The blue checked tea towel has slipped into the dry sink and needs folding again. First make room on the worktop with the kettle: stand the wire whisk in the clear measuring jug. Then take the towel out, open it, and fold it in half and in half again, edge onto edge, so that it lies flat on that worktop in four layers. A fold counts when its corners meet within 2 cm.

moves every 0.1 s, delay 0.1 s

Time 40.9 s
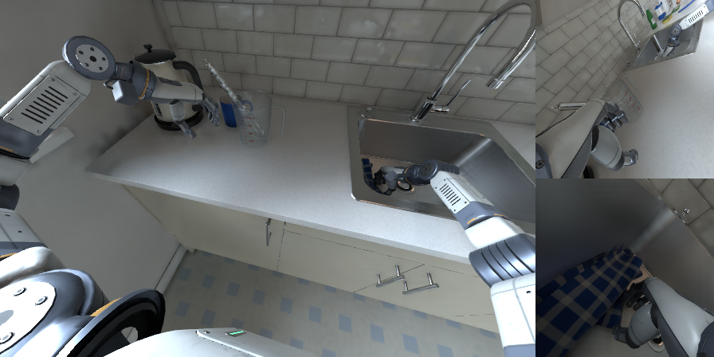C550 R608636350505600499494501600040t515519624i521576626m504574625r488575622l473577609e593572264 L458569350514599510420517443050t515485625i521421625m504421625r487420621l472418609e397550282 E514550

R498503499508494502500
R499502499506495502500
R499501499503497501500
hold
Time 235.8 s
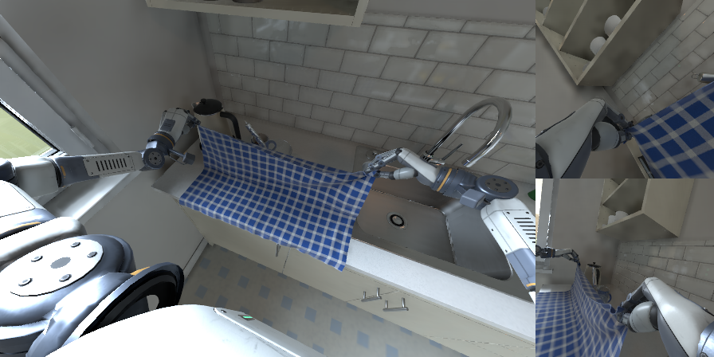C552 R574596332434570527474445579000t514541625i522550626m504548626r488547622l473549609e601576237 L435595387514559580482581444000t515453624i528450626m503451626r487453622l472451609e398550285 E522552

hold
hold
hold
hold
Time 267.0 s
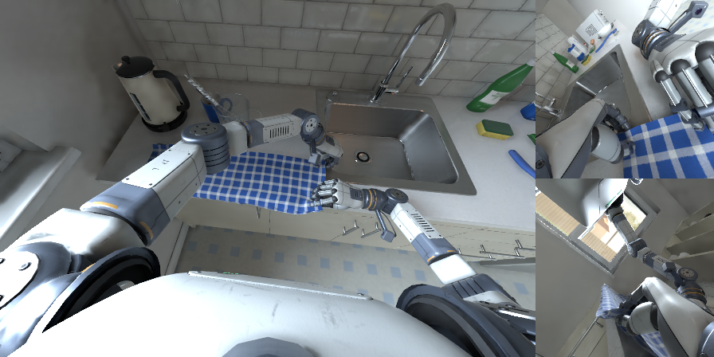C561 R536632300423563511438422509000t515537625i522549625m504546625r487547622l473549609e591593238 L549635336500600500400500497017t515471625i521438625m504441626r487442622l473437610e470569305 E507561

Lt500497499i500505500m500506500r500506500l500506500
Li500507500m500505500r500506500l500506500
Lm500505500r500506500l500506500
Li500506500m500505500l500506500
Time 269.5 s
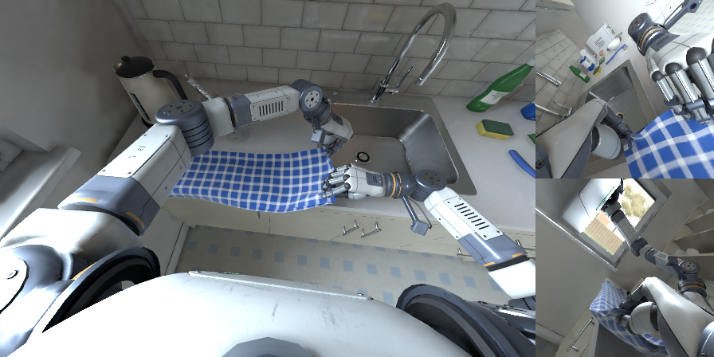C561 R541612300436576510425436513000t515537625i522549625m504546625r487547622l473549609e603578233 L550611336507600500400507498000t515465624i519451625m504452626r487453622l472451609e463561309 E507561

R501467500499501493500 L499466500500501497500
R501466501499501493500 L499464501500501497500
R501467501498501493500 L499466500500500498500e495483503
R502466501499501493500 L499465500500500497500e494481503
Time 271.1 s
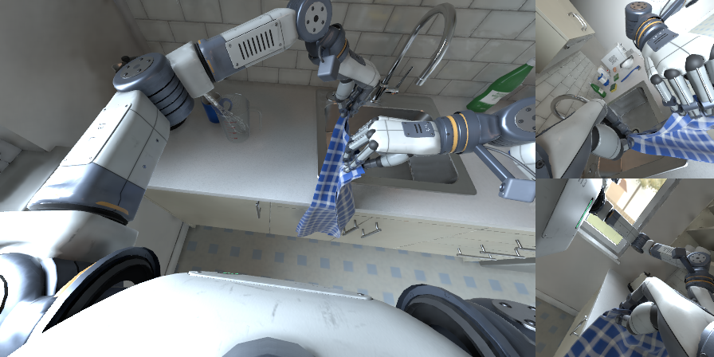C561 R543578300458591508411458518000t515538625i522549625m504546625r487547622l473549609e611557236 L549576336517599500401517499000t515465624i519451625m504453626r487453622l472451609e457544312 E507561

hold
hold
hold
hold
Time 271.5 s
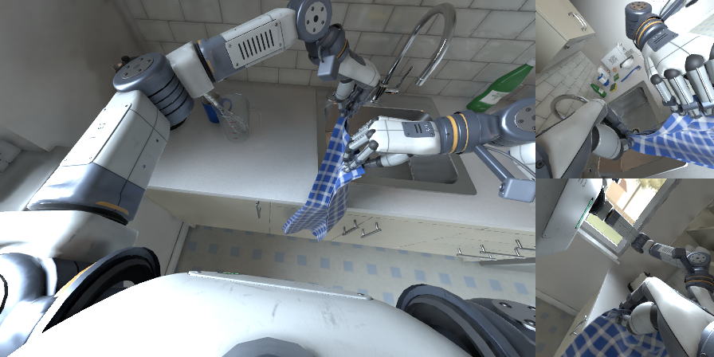C561 R543578300458591508411458518000t515538625i522549625m504546625r487547622l473549609e611557236 L549576336517599500401517499000t515465624i519451625m504453626r487453622l472451609e457544312 E507561

hold
hold
hold
hold
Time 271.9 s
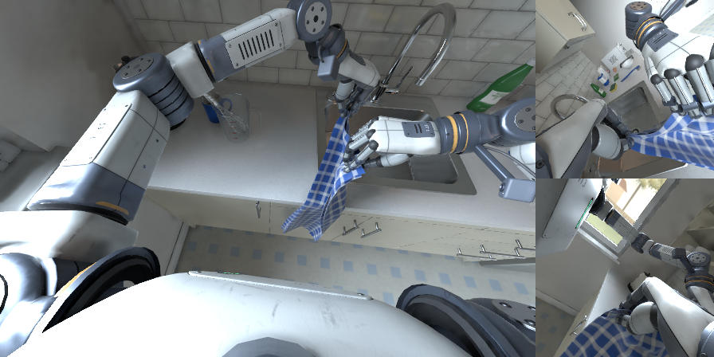C561 R543578300458591508411458518000t515538625i522549625m504546625r487547622l473549609e611557236 L549576336517599500401517499000t515465624i519451625m504453626r487453622l472451609e457544312 E507561

hold
hold
hold
hold
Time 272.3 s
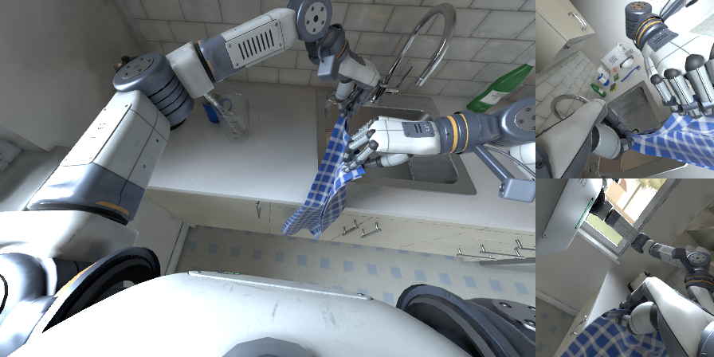C561 R543578300458591508411458518000t515538625i522549625m504546625r487547622l473549609e611557236 L549576336517599500401517499000t515465624i519451625m504453626r487453622l472451609e457544312 E507561

hold
hold
hold
hold
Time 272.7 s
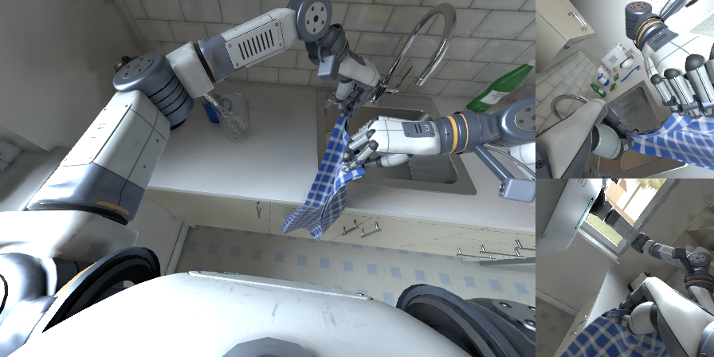C561 R543578300458591508411458518000t515538625i522549625m504546625r487547622l473549609e611557236 L549576336517599500401517499000t515465624i519451625m504453626r487453622l472451609e457544312 E507561

hold
hold
hold
hold
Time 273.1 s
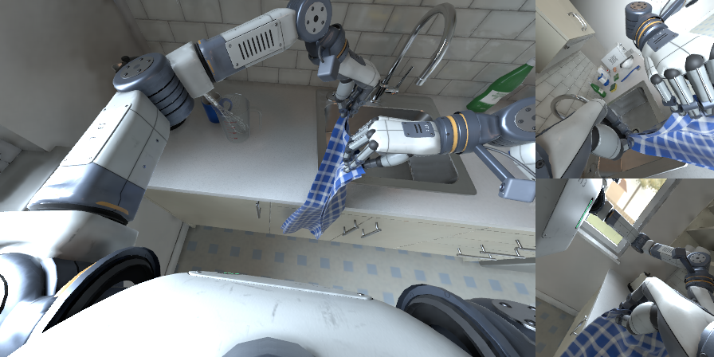C561 R543578300458591508411458518000t515538625i522549625m504546625r487547622l473549609e611557236 L549576336517599500401517499000t515465624i519451625m504453626r487453622l472451609e457544312 E507561

hold
hold
hold
hold
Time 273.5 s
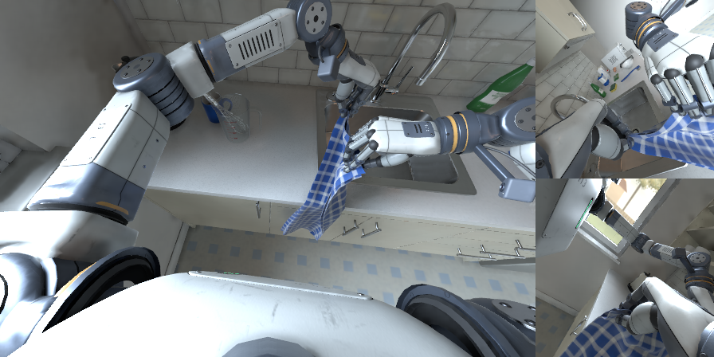C561 R543578300458591508411458518000t515538625i522549625m504546625r487547622l473549609e611557236 L549576336517599500401517499000t515465624i519451625m504453626r487453622l472451609e457544312 E507561

hold
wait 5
R500498502502498497500 L496499501500498500500
R500497504504495493500 L492497502501495499500
R499496506506493491500 L488495502501493498500
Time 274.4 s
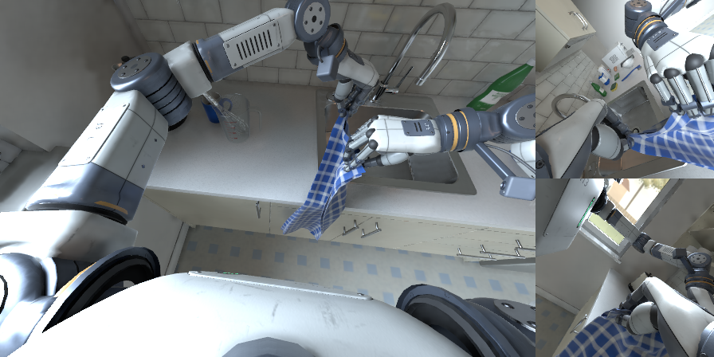C561 R543578301461592509409460515000t515538625i522549625m504546625r487547622l473549609e611558237 L548576336517599500402517496000t515465624i519451625m504453626r487453622l472451609e456544312 E507561

R499495508508492489500 L486495502501491498500
R500495508509491487500 L485495503501491498500
R500495507508491487500 L485495503501491498500
R499495507508491488500 L484495503501490499500
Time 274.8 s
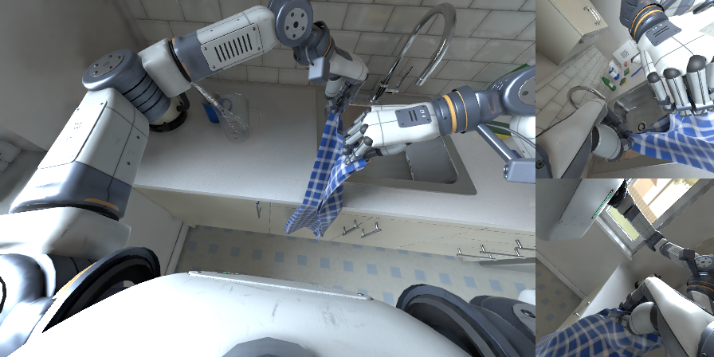C561 R543576304476596515403476499000t515538625i522549625m504546625r487547622l473549609e609561247 L542573338520598505403520484000t515465624i519451625m504453626r487453622l472451609e448543312 E507561

R499495508508490488500 L484494502502490499500e479491496
R499495507508490488500 L485494502502491498500e481490496
R499495507508491488500 L485495503501491498500e483494496
R500496507509491488500 L485495503501491498500
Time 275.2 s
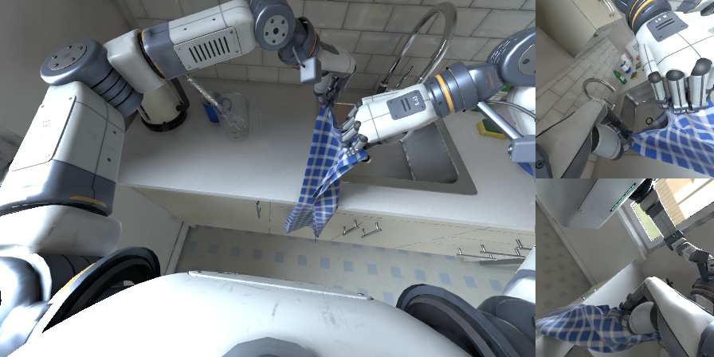C561 R544574308493596526402498481000t515538625i522549625m504546625r487547622l473549609e605561260 L534571339522597511408524469000t515465624i519451625m504453626r487453622l472451609e437540310 E507561

R500496507508491488500 L485495502501491498500
R499495507508491488500 L485494502501491498500
R499496507508491488500 L485494502501491499500
R500496507508490488500 L486495502501490499500
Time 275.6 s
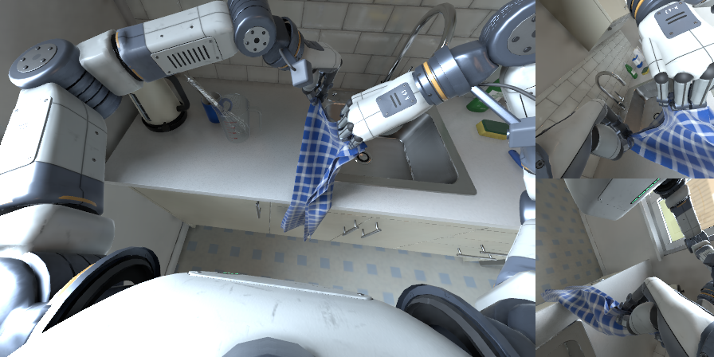C561 R544572311504593536406516470000t515538625i522549625m503546625r487547622l473549609e602559266 L529569340523596515413527458000t515465624i519451625m504453626r487453622l472451609e432539309 E507561

R499496507508490488500 L486495501501490498500
R499496507508491488500 L486495500501491498500
R499496507508491488500e494487511 L486494500502491498500
R498496506508491488500e497483508 L487494499502491499500
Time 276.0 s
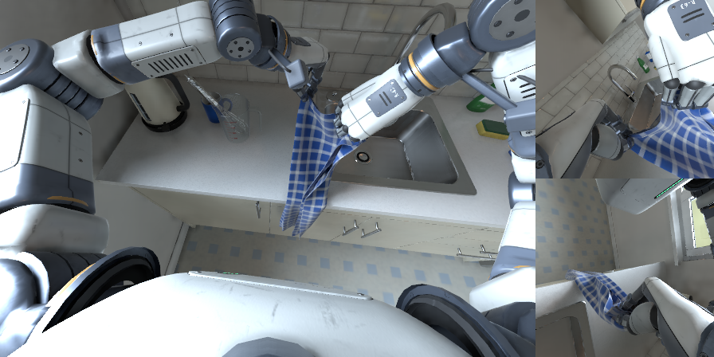C561 R544570315515586548416537460000t515538625i522549625m503546625r487547622l473549609e599556273 L522566341523595520421530447000t515465624i519451625m504453626r487453622l472451609e427538306 E507561

R498496507509491488500e497481507 L488494498501491499500
R498496507509490488500e496482507 L488495497501490498500
R498496507508490488500e497483506 L488495497501490498500
R498496507508491488500e496484506 L488495496501491498500
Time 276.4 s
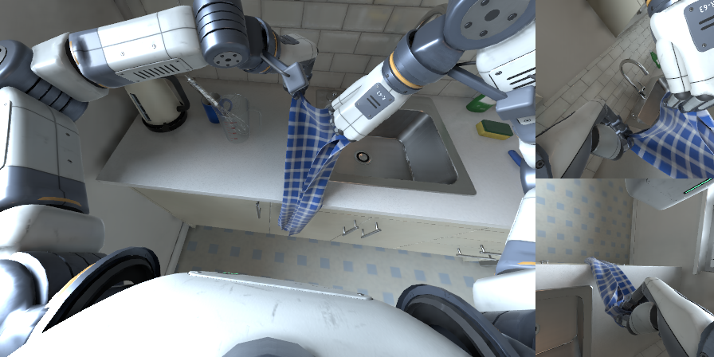C561 R544568319523574563433559455000t515539625i522550625m503547625r487547622l473549609e597547276 L516564340522594526432534435000t515465624i519451625m504453626r487453622l472451609e422537304 E507561

R498496507508491488500e495486506 L488494496501491498500
R499496507508491488500e495486505 L489494496501491499500
R499496507508490488500e495485504 L489494497501490499500
R498496507508490489500e495489504 L489495497502491498500
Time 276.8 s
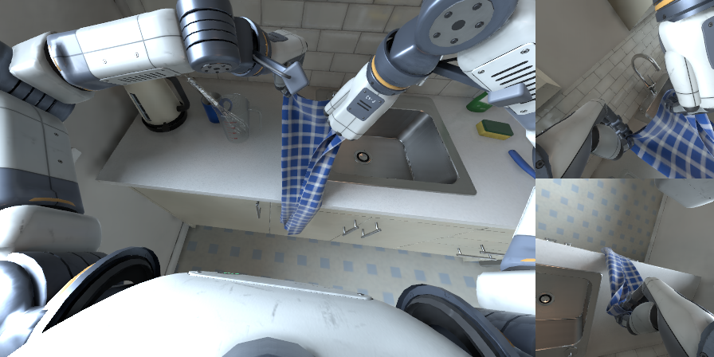C561 R543566322526563573450574455000t515539625i522550625m503547625r487547622l473549609e595542278 L512561338521593530441536428000t515465624i519451625m504453626r487453622l472451609e420536303 E507561

R498497508508491489500e496489503 L489495496502491498500
R499497508508491488500e496486502 L489495496501491499500
R499496507508491488500 L489495496501491499500
R499496507508491488500 L489495496501490498500
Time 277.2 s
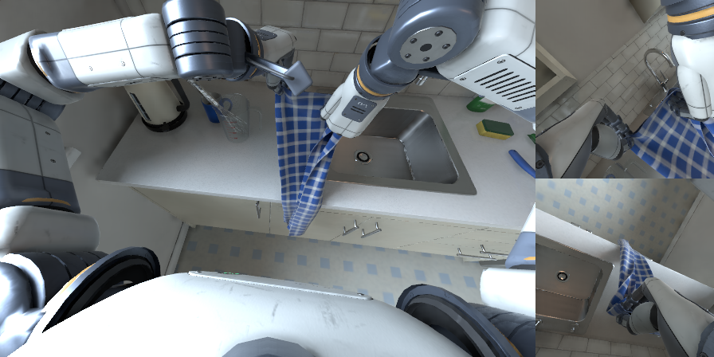C561 R542564326525549584471586458000t515539625i522550625m503547625r487547622l473549609e594537280 L507559337519592535453539421000t515465624i519451625m504453626r487453622l472451609e418535302 E507561

R499497507508491488500 L489495496501491498500
R499497506506492491500 L491495497501493499500
R500498504505495493500 L493496498501494499500
R500499503503498496500
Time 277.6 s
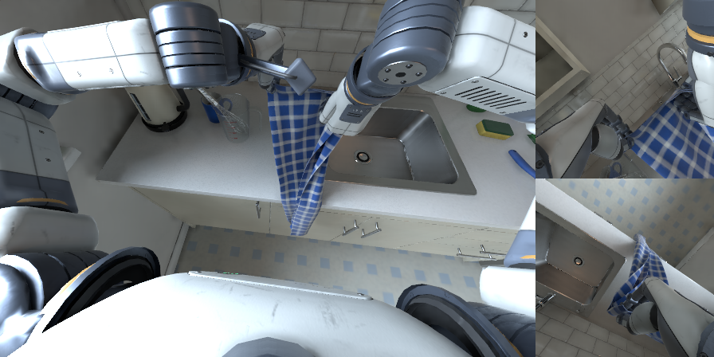C561 R542562330521535591492594466000t515539625i522550625m503547625r487547622l473549609e592535281 L502556336516591539465543416000t516465624i519451625m504453626r487453622l472451609e417534301 E507561

hold
R501500500
hold
L499500500
hold
Li500514494
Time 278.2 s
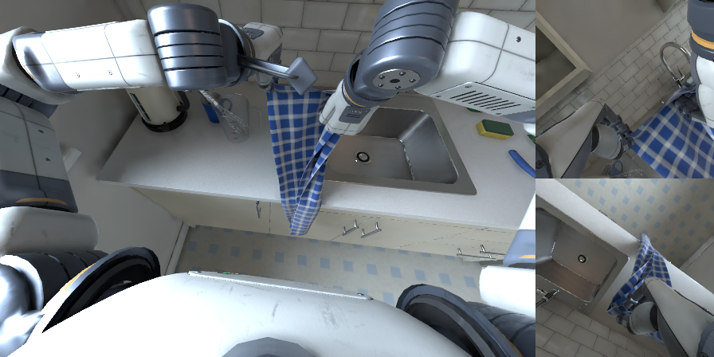C561 R542562330521534592493594467000t515539625i522550625m503547625r487547622l473549609e592535281 L502556336516590539466543416000t516465624i519451625m504453626r487453622l472451609e417534301 E507561

hold
hold
Lt501475490
hold
R501499501497498501500
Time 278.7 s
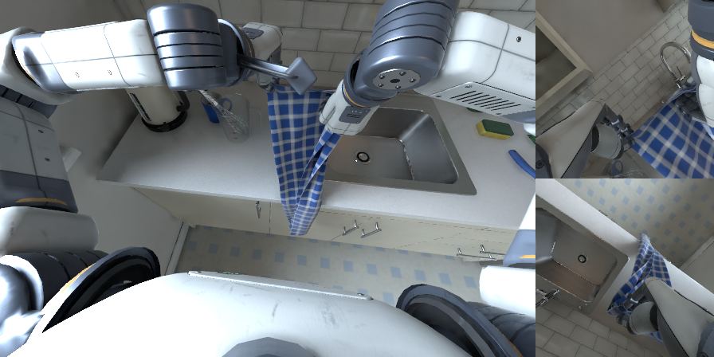C561 R542562330521534592493594467000t515539625i522550625m503547625r487547622l473549609e592535281 L502556336516591539466542416000t517465625i523451625m504453626r487453622l472451609e417534301 E507561

R501498502493496501500
R501498503488495501500
R501497504485494501500e498491500
R502497505484493501500e497488500
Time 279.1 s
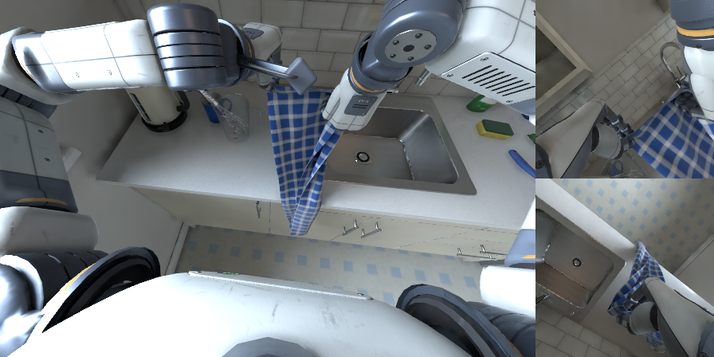C561 R542562330515547587493589454000t514539625i522550625m503547625r487547622l473549609e592534281 L502556336516591539466542416000t517465625i523451625m504453626r487453622l472451609e417534301 E507561

R502496505484493501500e495489502
R502497505484493501500e494491503
R502497505483493502500e492489504
R501497505486494502500e492487503
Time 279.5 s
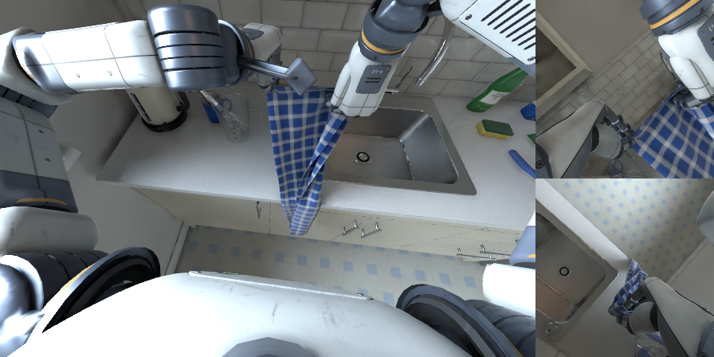C561 R542561332504567574498574433000t514539625i522549625m503547625r487547622l473549609e590529282 L502556336516591539466542416000t517465625i523451625m504453626r487453622l472451609e417534301 E507561

R501498504489495501500e493488502
R501499502493497500500e495492501
hold
hold
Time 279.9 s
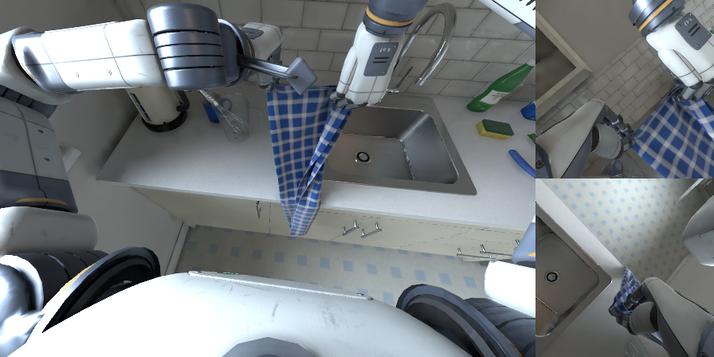C561 R542560333499577564501564423000t514539625i522549625m503547626r487547622l473549609e587525283 L502556336516591539466542416000t517465625i523451625m504453626r487453622l472451609e417534301 E507561

hold
L500500500
R500499500 L500499500
R500495500e501496500 L500495500e500493500
R500490500e501490500 L500490500e499487499
R500486500e501485499 L500486500e499484499
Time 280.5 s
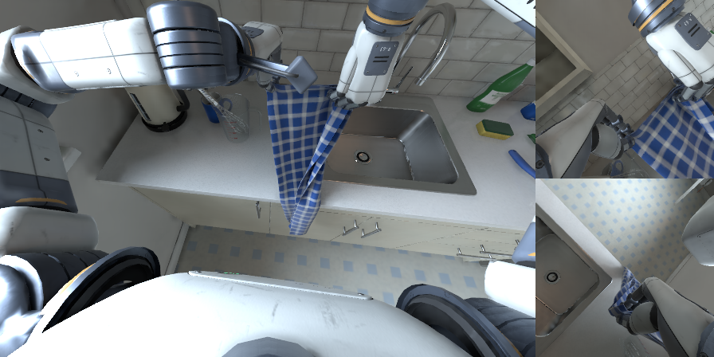C561 R542560333499577564501564423000t514539625i522549625m503547626r487547622l473549609e587525283 L502556336516591539466542416000t517465625i523451625m504453626r487453622l472451609e417534301 E507561

R500482500e500483499 L499482500e500483500
R500477500e500480500 L499477500e500479500
R500475500e500478500 L500475500e500477500
R501477500e500478500 L500476500e500478500
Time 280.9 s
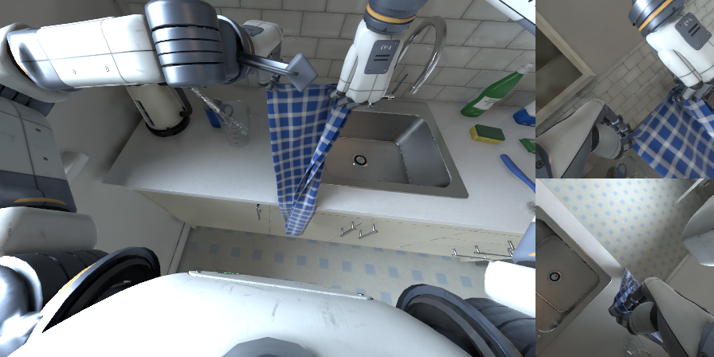C561 R542559333499577564501564423000t514539625i522549625m503547626r487547622l473549609e587524283 L502556336516591539466542416000t517465625i523451625m504453626r487453622l472451609e417533301 E507561

R501477500e500478499 L500477500e500478500
R500479500e501480499 L500480500e500480500
R500481500e500481500 L500481500e500480500
R500481500e501481500 L500481499e500481500
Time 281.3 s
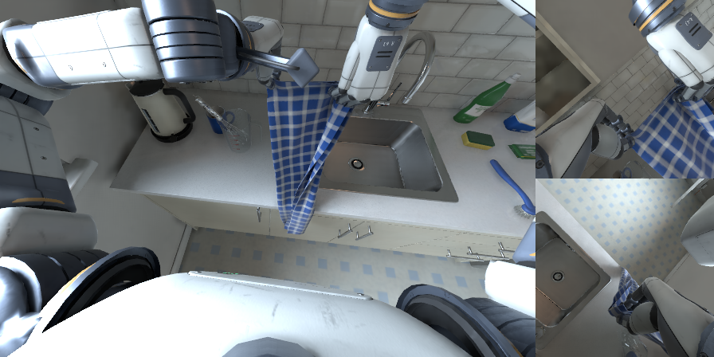C561 R542558333499577564501564423000t514539625i522549625m503547626r487547622l473549609e587524283 L502555336516591539466542416000t517465625i523451625m504453626r487453622l472451609e417533301 E507561

R500480500e501480500 L500480500e500480500
R500479500e501478499 L500479500e500478500
R500479500e500478499 L499478500e500478500
R500478500e500479500 L499478500e500479500
